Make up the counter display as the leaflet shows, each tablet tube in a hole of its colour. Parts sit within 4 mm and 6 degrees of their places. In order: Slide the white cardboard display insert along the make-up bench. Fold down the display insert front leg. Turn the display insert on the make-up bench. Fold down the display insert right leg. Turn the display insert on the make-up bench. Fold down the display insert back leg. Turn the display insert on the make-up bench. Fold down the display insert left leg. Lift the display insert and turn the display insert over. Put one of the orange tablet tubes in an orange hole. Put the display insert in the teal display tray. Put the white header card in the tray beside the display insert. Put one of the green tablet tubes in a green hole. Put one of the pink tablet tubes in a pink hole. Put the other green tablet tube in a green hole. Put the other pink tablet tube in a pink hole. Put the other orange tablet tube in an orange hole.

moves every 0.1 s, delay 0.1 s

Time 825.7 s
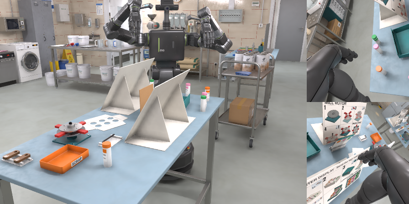C518 R479524681500600500504500400096t515488623i521606624m504606625r487607622l472604602e426522748 L584542694499600501497499600096t515512623i521394624m504394625r487393622l472396602e630549748

B485479521
B482473526
B478468532
B475463536
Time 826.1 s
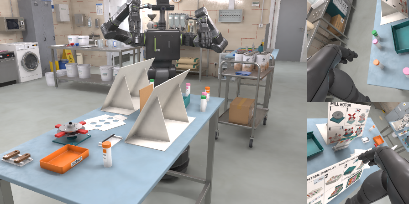C518 R478524685500600500511500401096t515488623i521606624m504606625r487607622l472604602e421522748 L582541706499600500490500599096t515512623i521394624m504394625r487393622l472396602e625549760

B472458541
B470455545
B468451548
B466447552
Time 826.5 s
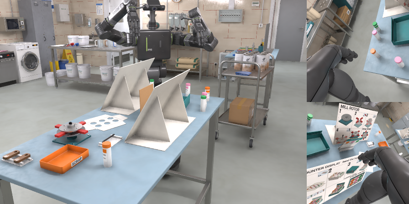C518 R476524690500600500524500403096t515488623i521606624m504606625r487607622l472604602e413522745 L577542725499600500477500597096t515512623i521394624m504394625r487393622l472396602e613549783

B464445554
B462443556
B462442557
B462441558
